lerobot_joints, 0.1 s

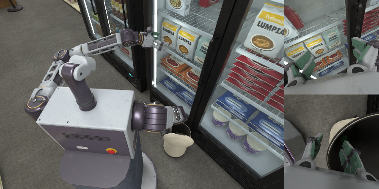R joints 38 26 -114 38 -90 25 6, 406 -347 343, 0 0 -100, 30 -95 0, 61. L joints 90 11 -74 95 -121 43 33, 576 -274 1233, 45 -82 -36, -88 -48 0, 112. Torso joints 330. Camera -332 -284 1805, 63 12 -76, 12 -99 -5
{"right_j1.pos": 38.3, "right_j2.pos": 26.0, "right_j3.pos": -113.8, "right_j4.pos": 38.5, "right_j5.pos": -89.9, "right_j6.pos": 25.2, "right_j7.pos": 5.8, "right_grip.pos": 55, "left_j1.pos": 89.5, "left_j2.pos": 11.3, "left_j3.pos": -74.1, "left_j4.pos": 94.8, "left_j5.pos": -120.9, "left_j6.pos": 42.9, "left_j7.pos": 32.7, "left_grip.pos": 100, "t1.pos": 329.9}

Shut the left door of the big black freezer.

{"right_j1.pos": 44.6, "right_j2.pos": 30.5, "right_j3.pos": -121.3, "right_j4.pos": 49.9, "right_j5.pos": -95.1, "right_j6.pos": 24.4, "right_j7.pos": 17.3, "right_grip.pos": 69, "left_j1.pos": 89.4, "left_j2.pos": 11.4, "left_j3.pos": -74.1, "left_j4.pos": 94.9, "left_j5.pos": -121.0, "left_j6.pos": 42.8, "left_j7.pos": 32.7, "left_grip.pos": 100, "t1.pos": 330.8}
